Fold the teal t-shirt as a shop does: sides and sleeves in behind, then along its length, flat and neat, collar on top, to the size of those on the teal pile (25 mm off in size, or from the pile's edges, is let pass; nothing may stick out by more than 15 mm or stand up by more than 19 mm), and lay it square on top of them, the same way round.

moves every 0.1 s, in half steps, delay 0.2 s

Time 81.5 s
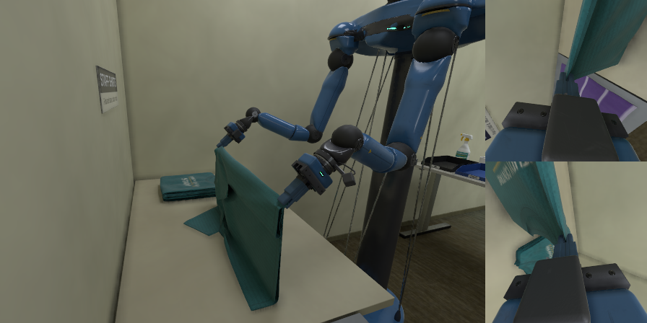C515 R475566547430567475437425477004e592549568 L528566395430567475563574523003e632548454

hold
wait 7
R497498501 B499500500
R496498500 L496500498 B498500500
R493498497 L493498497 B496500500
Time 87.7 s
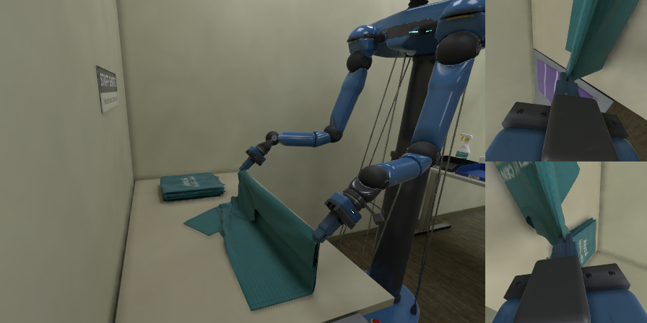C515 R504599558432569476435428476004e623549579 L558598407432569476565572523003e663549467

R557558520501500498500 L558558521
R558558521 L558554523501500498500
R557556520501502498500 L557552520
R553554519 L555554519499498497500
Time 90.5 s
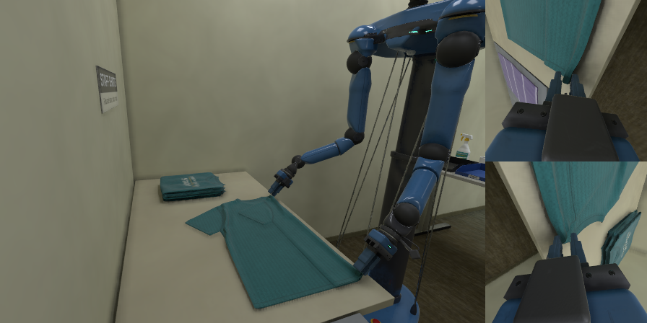C515 R545634573437574478430433475020e651552580 L599634422437575478570567525020e685552483

R523444508 L523444508
R515444505 L515446505
R508466501 L506466501
R501490498
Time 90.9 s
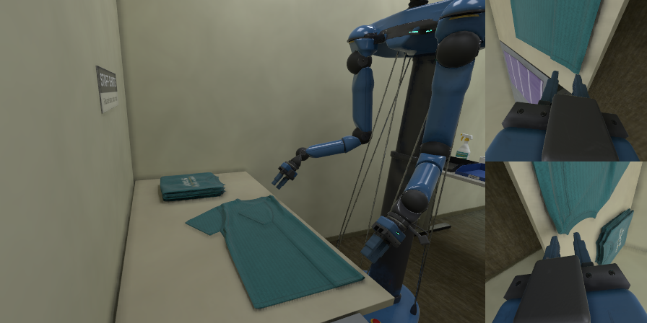C515 R551622575437575478430433475030e661550578 L604623423437575478570567525030e691550491

R498500499 L498500499
hold
hold
hold
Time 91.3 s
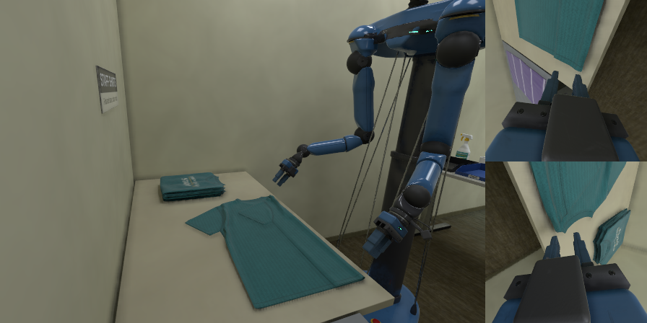C515 R551620575437575478430433475030e663550578 L605620423437575478570567525030e693550493

R490500487502500494500 L490500498502500494500
R479502473504500486505 L476502496504500486500
R469504465505500483500 L464504493505500483500
R467504460507500479500 L459506493509500480505
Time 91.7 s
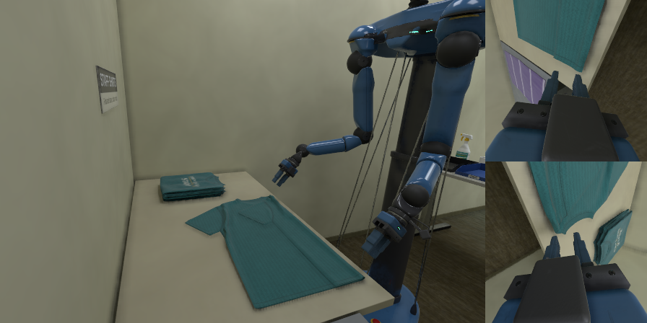C515 R550620573440577479428436474030e662550579 L603620423439577479572564526030e692550491

R464502456509500475500 L456504492510500478500
R463502454509500475505 L456504492509500475500
R463502449509500474500 L454504491509500474500
R461502448509500474500 L450504489510500472500
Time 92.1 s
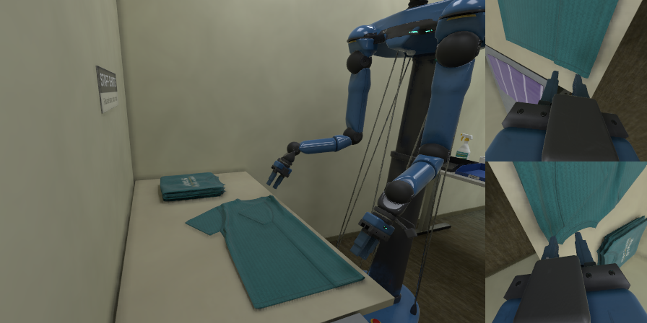C515 R542620564453587483418450471035e650552581 L594621422453586483581550529035e684552482

R459502449509500474500 L448504488510502472500
R459504449510500472500 L448504488509502474500
R461502450508500471500 L451504492509500474500
R464500452507500473500 L454502491509500474500
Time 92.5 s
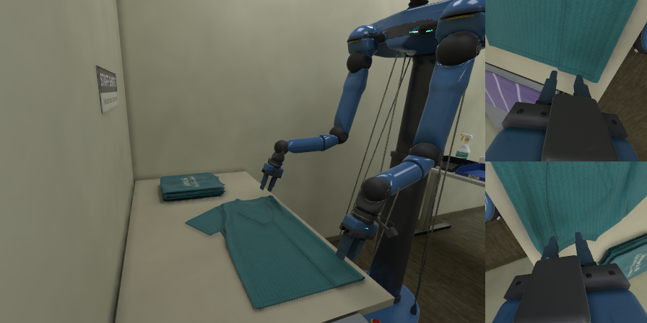C515 R533621552472595491410470468035e629551577 L583622419472595490590530532035e667550470

R467500455508500477500 L458500491509500475500
R470500459507498479500 L462500492509500480500
R475500463506498481500 L467500495507500483500
R480498470505500485500 L474498495505500485500
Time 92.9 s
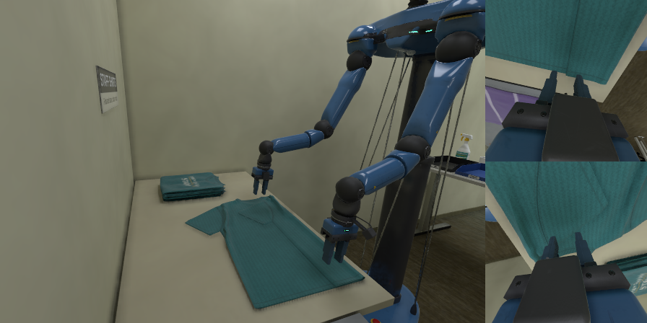C515 R525622542491600497406491467035e606543568 L573623417491600497594509533035e646543459

R489498484 L486498498
R498498495501500498500 L496496500501500498500
hold
hold
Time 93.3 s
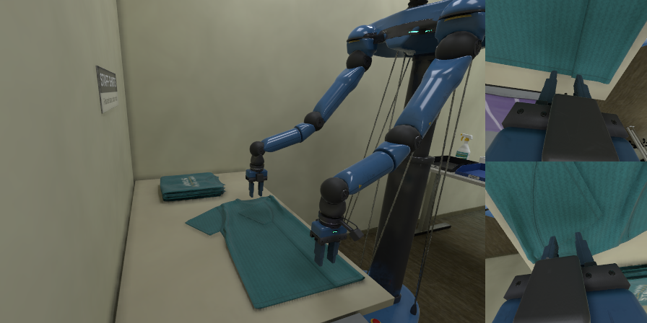C515 R521622536500600500406500466035e591532561 L568624416500600500594500533035e633533452

hold
hold
R498502499
hold
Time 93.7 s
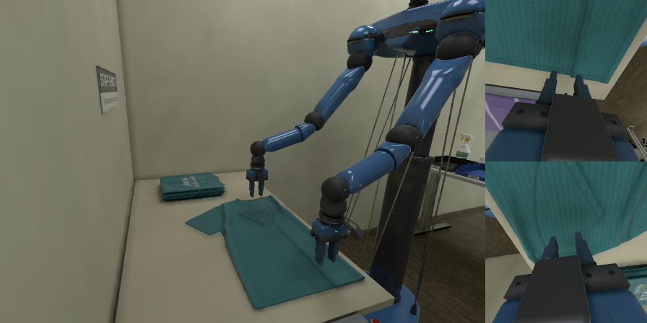C515 R522622536500600500406500466035e591532561 L568623416500600500594500533035e632533452

R500500500
hold
hold
B501500500
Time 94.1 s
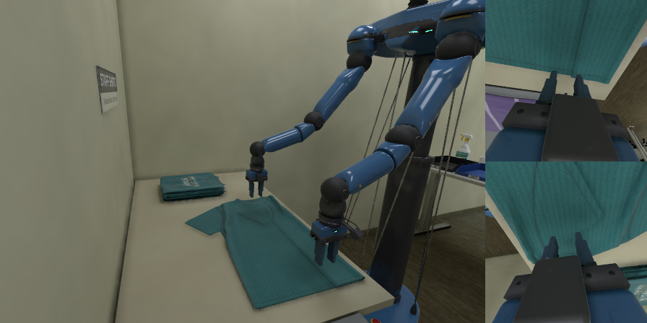C515 R521622536500600500406500466035e591532561 L568623416500600500594500533035e632533452

B504500500
B508501500
L498502499 B512501500
B515501500
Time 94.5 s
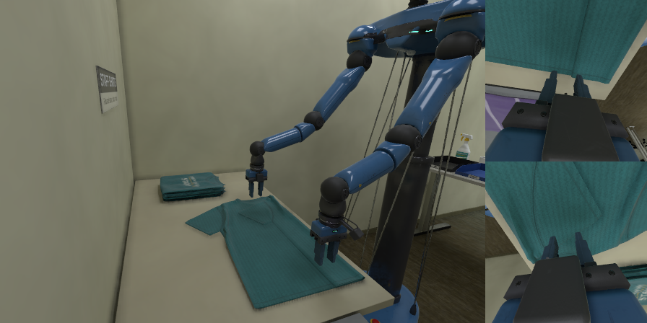C515 R521622536500600500406500466035e590532561 L567623416500600500594500533035e632533452

B519502499
B522502499
B525502500
B527502500
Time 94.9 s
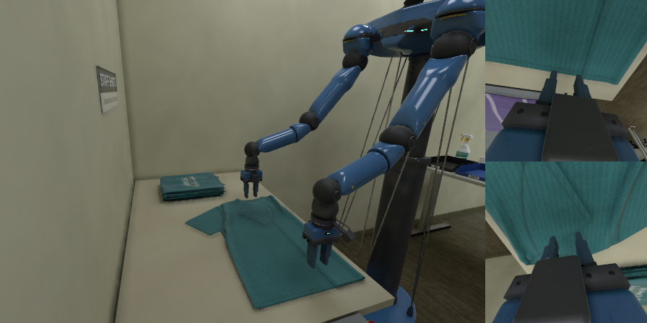C515 R514622533500600500406500466035e584532558 L560623413500600500594500533035e626533449

B529503499
B530503499
B531503499
R500500500 B531503499
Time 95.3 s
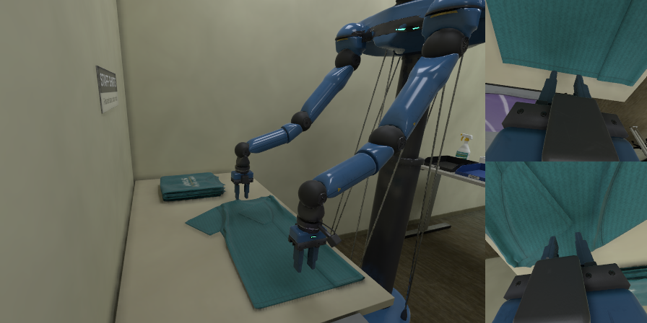C515 R502622528500600500406500467035e573532553 L549623408500600500594500533035e615533444

B531503500
B530502500
B528502499
B526502499
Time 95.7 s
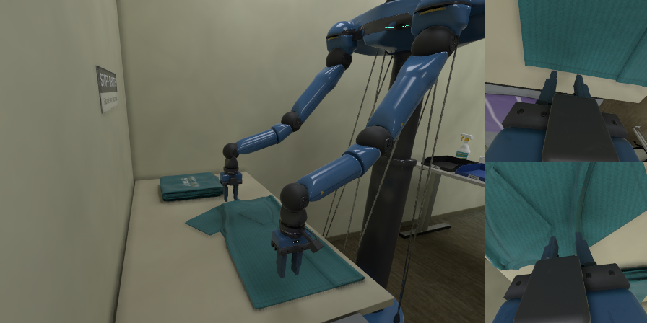C515 R490622522500600500406500467035e560532548 L536623402500600500594500533035e602533438

B525502500
B522502500
B518502499
B515502499
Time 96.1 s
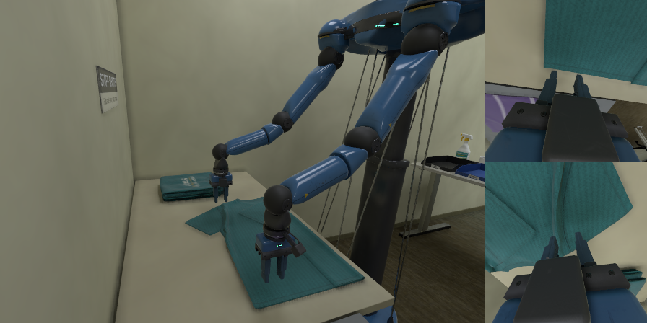C515 R479622518500600500406500467035e549532543 L525623398500600500594500533035e591533434

B511501500
B507500500
hold
hold
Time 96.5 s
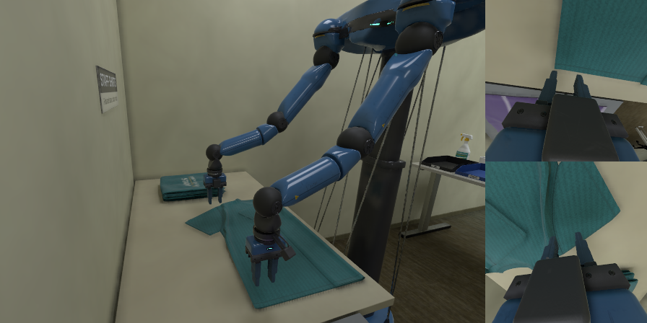C515 R473623515500600500406501467035e543532540 L519624395500600500594500533035e584533431

hold
hold
hold
hold
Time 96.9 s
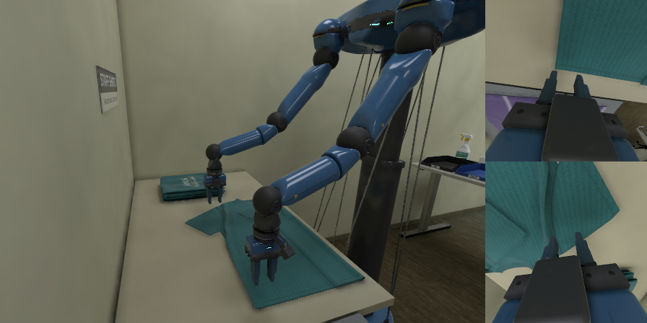C515 R473622516500600500406500467035e542532540 L519623395500600500595500533035e583533431

hold
hold
hold
hold
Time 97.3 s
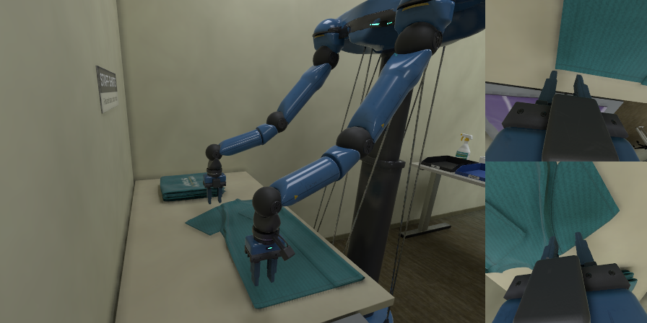C515 R473622515500600500406500467035e542532540 L519623395500600500595500533035e584533431

hold
R500498500e504508502 L500498500e504508502
Re507516503 Le506516502
Re509522504 Le507522503
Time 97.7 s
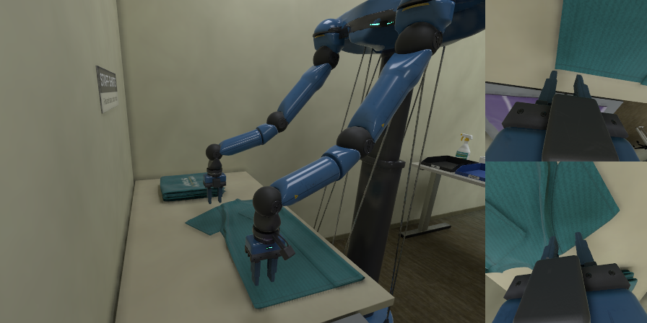C515 R473622515500600500406500467035e542532540 L519623395500600500595500533035e584533431

Re509526504 Le509526504
Re509530504 Le509530504
Re509534504 Le509534504
Re509536504 Le509536504
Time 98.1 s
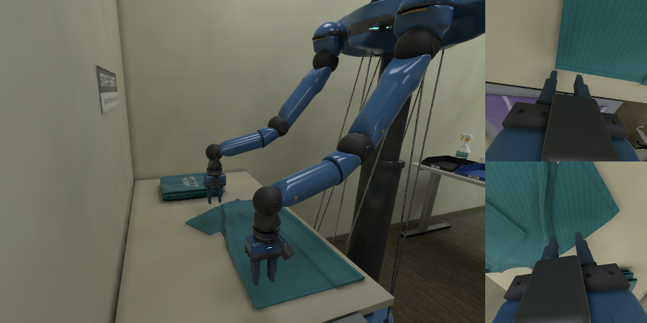C515 R473622515500600500406500467035e544537541 L519623395500600500595500533035e585538432

Re509540504 Le509538504
Re509542504 L500498500e507542503
R500498500e507544503 Le507544503
Re506544502 Le506544502
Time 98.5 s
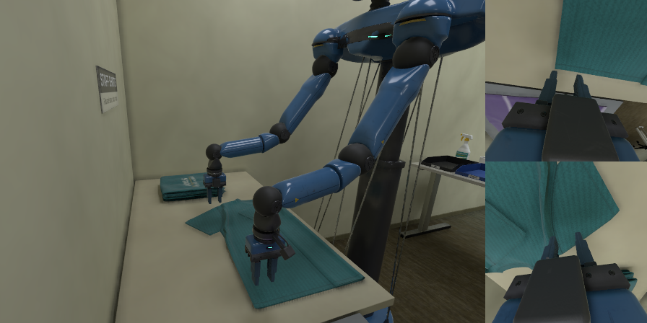C515 R473622515500600500406500467035e547545541 L519623395500600500595500533035e587546433

Re504544502 Le504544502
Re504544502 Le504542502
Re502542501 Le502542501
Re500540500 Le500540500
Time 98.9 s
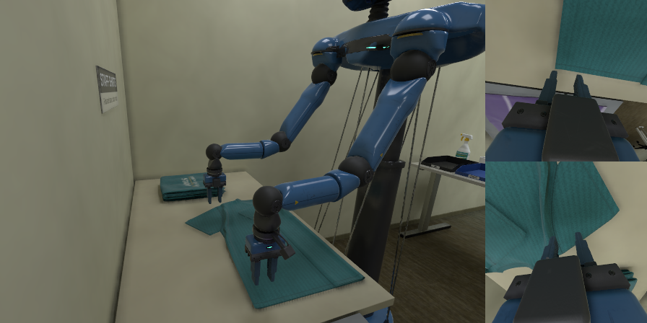C515 R473622515500600500406500467035e548555542 L519623395500600500595500533035e589556433

Re500540500 Le498540499
Re498540499 Le498540499
Re498538499 Le498538499
Re496536498 Le496536498
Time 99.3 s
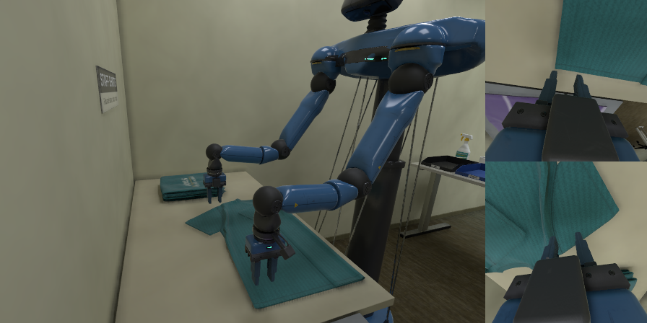C515 R473622515500600500406500467035e549564542 L519623395500600500595500533035e589565434

Re496536498 L500500500e496536498
Re494536498 Le494536498
R500500500e494536498 Le494536498
Re494534498 Le494534498
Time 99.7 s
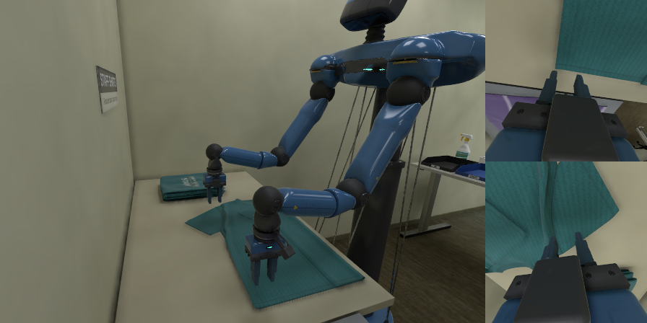C515 R473622515500600500406500467035e548573542 L519623395500600500595500533035e589574433

Re494528498 Le494528498
Re494522498 L500500500e494522498
Re496518498 Le496518498
R500502500e496514498 Le496514498
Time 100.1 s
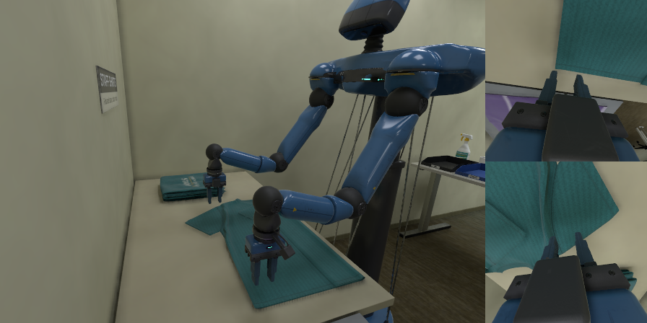C515 R473622515500600500406500467035e547580541 L519623395500600500595500533035e587581433

Re498510499
L500502500
hold
hold
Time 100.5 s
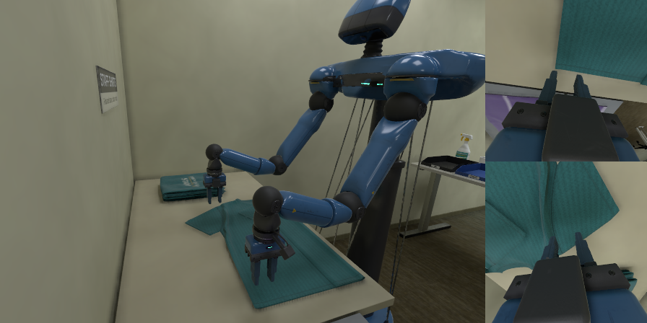C515 R473622515500600500406500467035e546584541 L519623395500600500595500533035e587585432

L502500501
R502508501e500510500 L502506501e500510500
R502522501e500524500 L500522500e500524500
R500532500e500536500 L500534500e500536500
R500532500e500536500 L500534500e500536500
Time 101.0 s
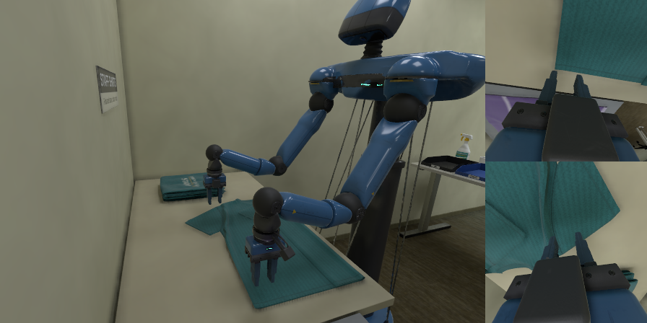C515 R473624516500600500406500467035e546584541 L519625395500600500595500533035e587586432

R500524500e500526500 L500524500e500526500
hold
hold
hold
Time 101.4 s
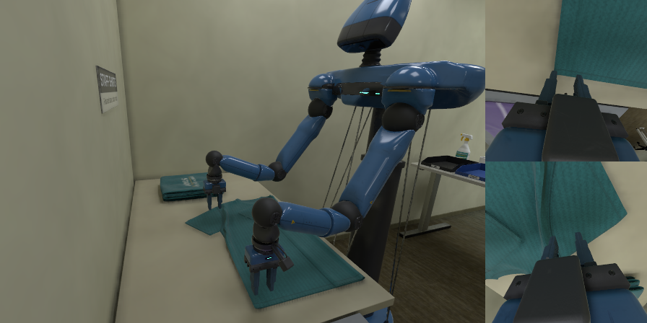C515 R473630515500600500406500467035e546592541 L519631395500600500595500533035e587593432

hold
hold
R479504493 L500506500
R460506487 L501512498
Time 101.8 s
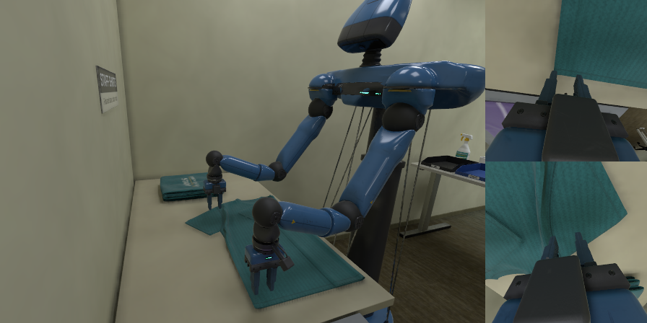C515 R473630516500600500406500467035e546592541 L519631395500600500595500533035e587593432

R451508483 L501518498
R446512483 L502520501500498500500
R448514484 L502520501
R451518483 L500518500
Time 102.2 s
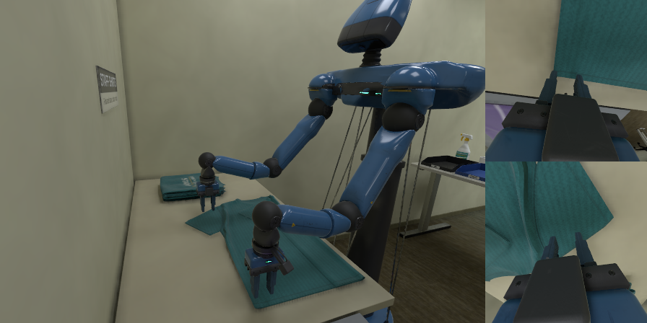C515 R464632512501600500406501467035e540586539 L519634395500600500594500533035e587593432

R455522483499498502500 L500518500
R461524485 L500518500
R470526489 L502516501
R477528492 L503514499
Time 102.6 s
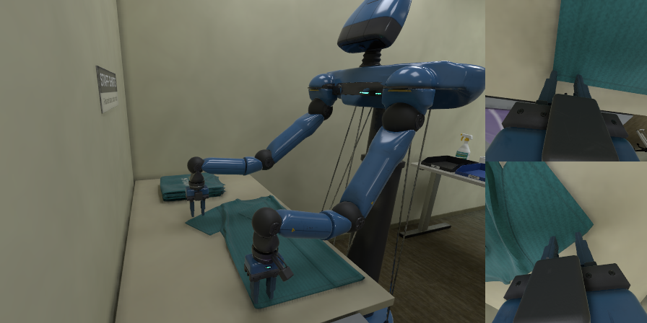C515 R454636509501600500406501466035e530576536 L519638395500600500594500534035e588594433

R489522495 L500514500
R497514497 L499512502
R499510497 L501508503
R500508500 L502506501
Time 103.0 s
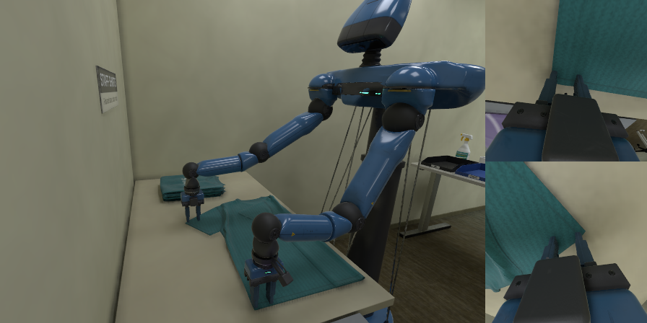C515 R450642507501600500406501466035e523566533 L519642395500600500594500534035e588594433

L500506500
hold
hold
R500508500500500500496 L500506500501500498496
hold
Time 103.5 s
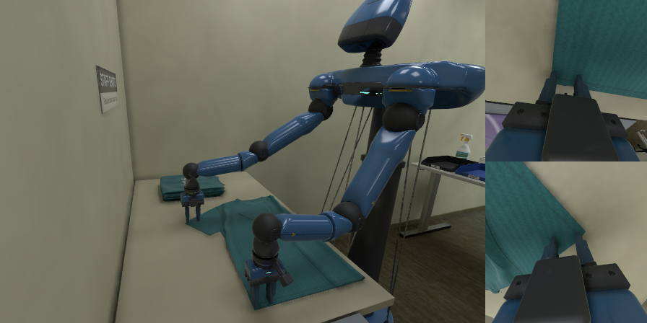C515 R449642507500600500406500466035e523565533 L519642395500600500594500533035e588594433

hold
hold
hold
hold
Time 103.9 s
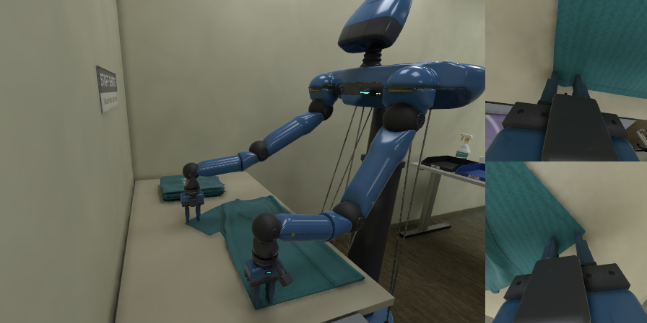C515 R449642507500600500406500466035e523565533 L519642395500600500594500533031e588594433

R502508501500500500496 L500506500500500500496
R504508500 L502506501
R506508501501500498496 L504506502500500500496
R506508501 L504506500
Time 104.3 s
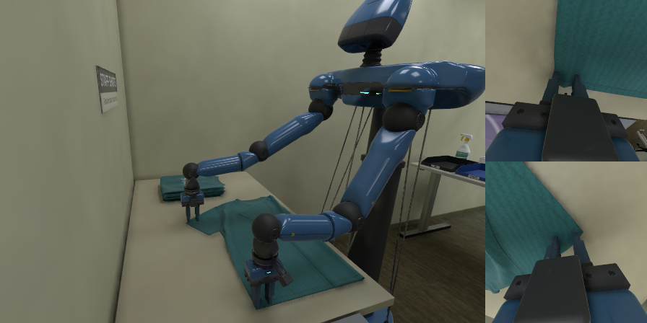C515 R449642507500600500406500466028e523566533 L519642395500600500594500533028e588594433

R506508501500500500496 L504506500500500500496
R508508501 L506504501
R507510503500500500496 L506506502501500498496
R507510503 L506506502
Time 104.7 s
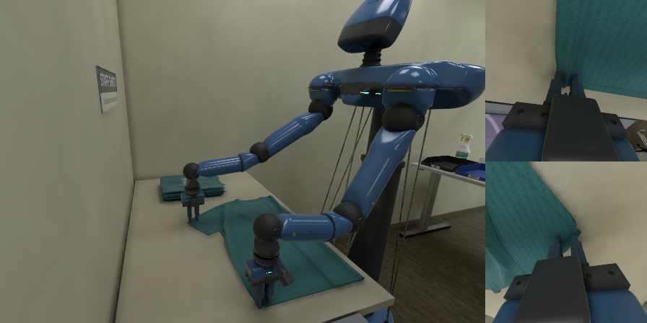C515 R450642507500600500406500466020e524567533 L520642395500600500594500533020e589594434

R507510503501500498496 L506506502500500500496
R507510503 L506506501
R508510501501500498497 L506506501503500499497
R510510502 L506506501
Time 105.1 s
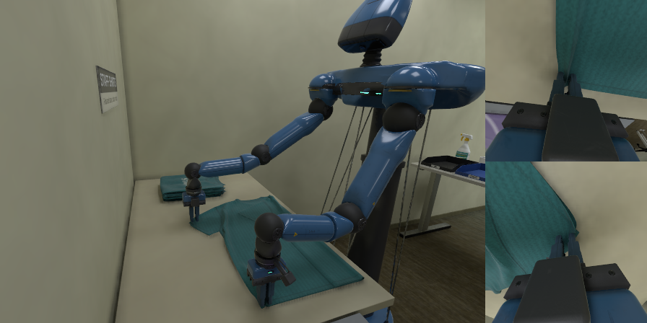C515 R451642508499600500406499466012e525570534 L521642396500600500594500533012e590595434

R508510501501500498497 L506506502500500500497
R507510503 L507506503
R507510503 L506506502
R509510504 L504506502
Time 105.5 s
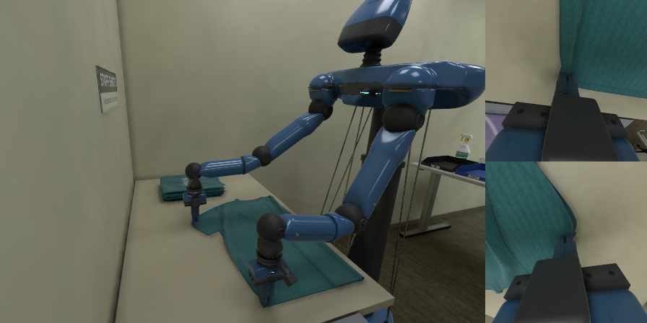C515 R452642508500600500406500466003e527571534 L522642396499600500594501533003e591596434

L504506502
R505510504
hold
hold
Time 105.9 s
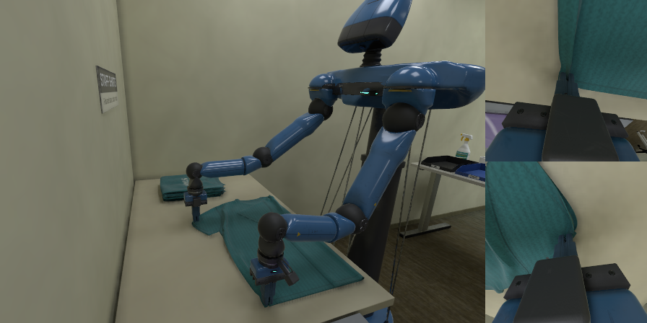C515 R453642508500600500406500466002e528573535 L523642396499600500594501533003e592596435

hold
hold
R511498505499500502500 L504500502
R517484507499500506500 L506494502499500502500
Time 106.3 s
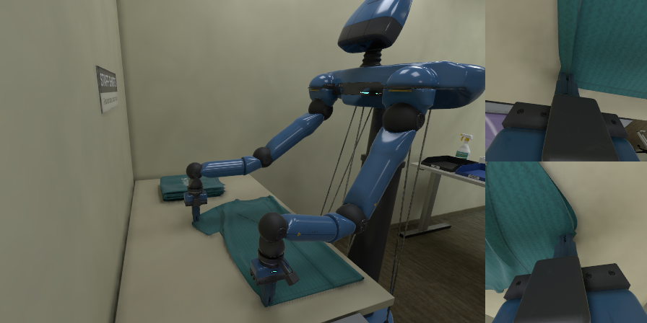C515 R453642508500600500406500466002e528573535 L523642396499600500594501533003e592596435

R521468507498500510495 L506486502498500504500
R527458507495500511500 L507480503498500506500
R531454509495500511500 L509478504498500506500
R531454509497500512500 L511478505499500506500
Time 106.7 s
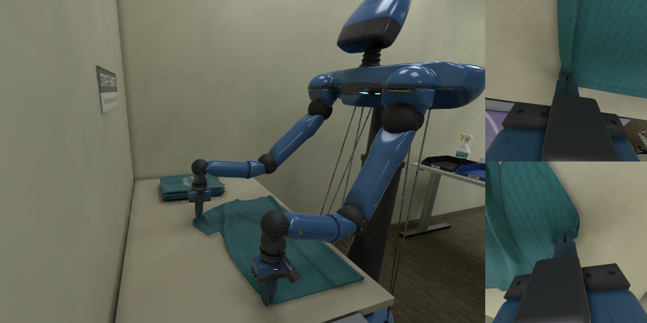C515 R456637509494600498406494466002e534581537 L523640397497600499594503533003e593597435

R532454512496500514500 L512480503499500508500
R535454515494500515500 L512482503497500507500
R541452516494500515500 L514480504497500507500
R546452515494500515500 L515480505497500507500
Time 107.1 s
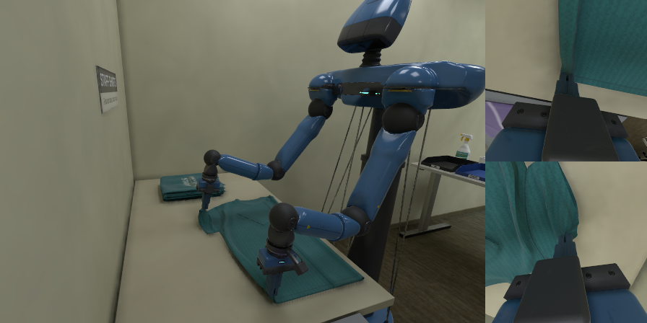C515 R463626512484598495407483466002e544590540 L526635397492600497594509533003e597599437

R547452516495500515500 L517480505497498507500
R549454517495500515500 L519482506496500509500
R547458516494500515500 L517484505498500510500
R545462517494500515500 L517484507499500508500
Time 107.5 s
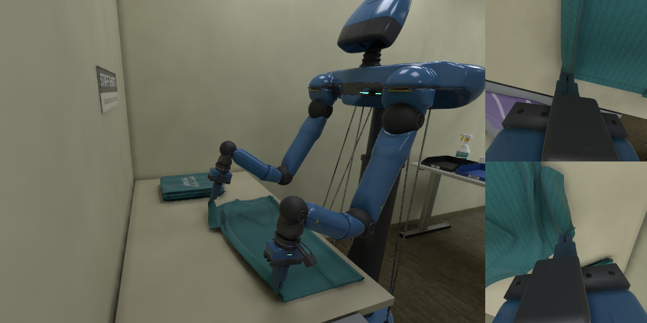C515 R473616515472595490410470468002e555597544 L529631399486599495593515534003e601601439

R545466517496500514500 L517484507497500507500
R543470516496500514500 L519488506497500507500
R542474514495500511500 L519490506497500507500
R539476510496500509500 L519490506498500506500
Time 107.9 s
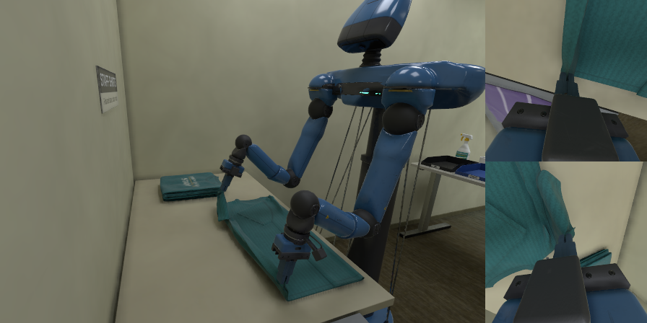C515 R483607519461591486414459469002e565602548 L533627400479598493592522533003e607604442

R533478510496500509500 L517492507498500506500
R526482509497500507500 L513494506
R515490506498500504500 L507498503499500502500
L502500501
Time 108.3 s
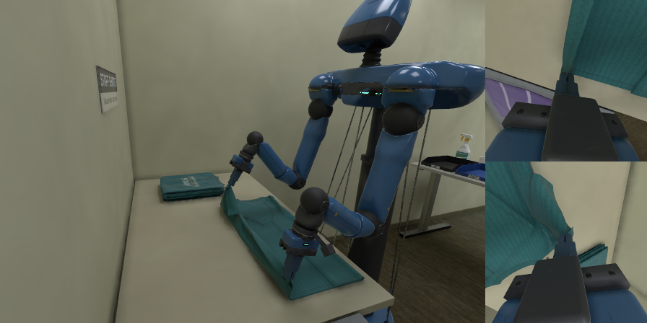C515 R491602521454587484418451470002e573605550 L537625402475596491591527532003e612605444

hold
hold
hold
hold
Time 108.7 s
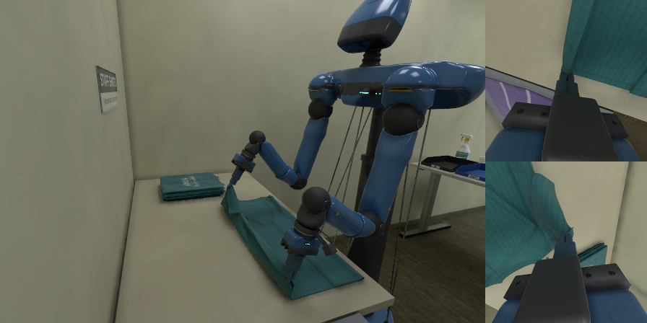C515 R492601522454587483418451471002e574606551 L538625402474596491591527532003e613606445

R502500501499500502500
hold
hold
hold
hold
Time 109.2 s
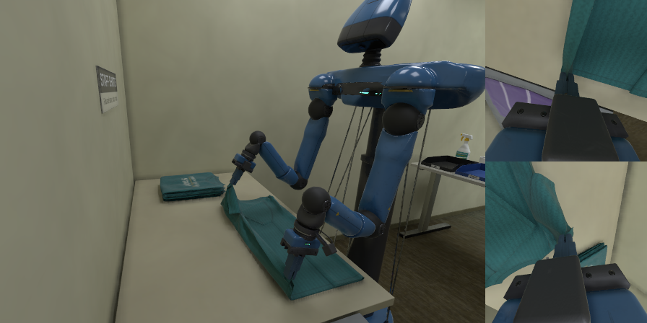C515 R493602522453587483418450471002e575606551 L538625402474596491591527532003e613606445

hold
R500498500
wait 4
R511504505 L504500500499500502500
R522508510 L510500502500500504500
R530512511499500502500 L514498504500500504500
R534516513 L515500505498500506500
